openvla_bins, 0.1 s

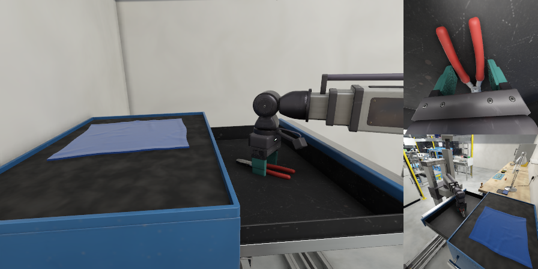R 185 93 678, 4 96 29, -63 24 -74, 64. Base. Camera 1156, -4 -96 -29

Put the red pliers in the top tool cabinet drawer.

128 120 125 128 128 128 173 128 128 128
